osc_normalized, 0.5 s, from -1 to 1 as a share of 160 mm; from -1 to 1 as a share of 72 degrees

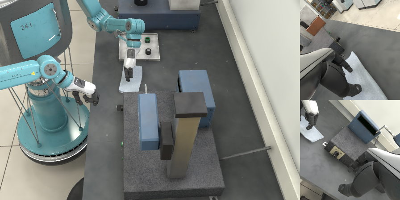R 506 -68 128, 0 0 -100, 77 64 0, 23, tips 15 20 124, 15 73 125, 6 44 74. L 445 217 25, -1 1 -100, -60 80 1, 23, tips 15 -20 124, 15 -73 125, 6 -44 74. Camera 1160 -496 1035, -41 50 -76, 75 66 3

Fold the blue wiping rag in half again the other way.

[0.000, 0.000, 0.000, 0.000, 0.000, 0.000, 0.51, 0.000, 0.000, 0.000, 0.000, 0.000, 0.000, 0.000, 0.000, 0.000, 0.000, 0.000, -0.060, 0.000, 0.000, 0.000, 0.60, 0.001, -0.023, 0.000, 0.001, 0.022, -0.001, 0.000, 0.000, 0.000]
